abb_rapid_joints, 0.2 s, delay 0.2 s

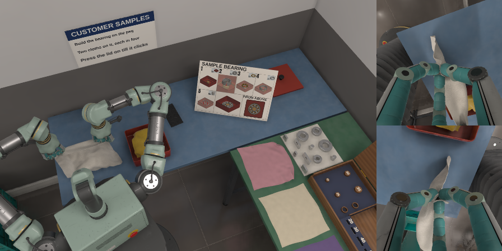R joints 119 44 -96 127 145 -109 -28, 381 -184 239, 7 -2 -100, -81 58 -7, 2, tips 0 -11 144, 8 3 143, -7 4 142. L joints 123 19 -106 105 -92 92 49, 443 35 246, 7 -2 -100, 100 -7 7, 2, tips 0 10 144, 7 -3 143, -8 -4 143. Torso joints 310. Base. Camera -461 -34 1560, 43 -32 -84, -59 -81 1
T_ROB_R: MoveAbsJ [118.9,43.9,-96.3,126.8,145.4,-108.9,-27.7], vmax, fine, tool0;
T_ROB_R: g_MoveTo 1.9;
T_ROB_R: Set_thumb [0.0,-10.9,144.0];
T_ROB_R: Set_index [8.1,2.7,142.9];
T_ROB_R: Set_middle [-6.6,3.5,141.6];
T_ROB_L: MoveAbsJ [123.2,18.5,-105.8,104.8,-91.9,92.1,48.5], vmax, fine, tool0;
T_ROB_L: g_MoveTo 2.0;
T_ROB_L: Set_thumb [0.0,10.0,143.7];
T_ROB_L: Set_index [7.4,-3.2,143.3];
T_ROB_L: Set_middle [-8.0,-3.9,143.0];
Set_torso [309.9];
Set_base [0.0,0.0,0.0];

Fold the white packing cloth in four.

T_ROB_R: MoveAbsJ [113.2,44.4,-96.5,121.7,140.6,-109.4,-32.6], vmax, fine, tool0;
T_ROB_R: g_MoveTo 0.0;
T_ROB_R: Set_thumb [0.0,2.4,136.4];
T_ROB_R: Set_index [-8.9,-5.1,131.6];
T_ROB_R: Set_middle [8.0,-5.0,131.8];
T_ROB_L: MoveAbsJ [119.5,15.7,-108.0,98.0,-93.2,91.0,44.7], vmax, fine, tool0;
T_ROB_L: g_MoveTo 0.6;
T_ROB_L: Set_thumb [0.0,-2.1,136.3];
T_ROB_L: Set_index [-9.5,5.8,131.8];
T_ROB_L: Set_middle [9.0,5.6,130.9];
Set_base [0.1,0.1,0.0];
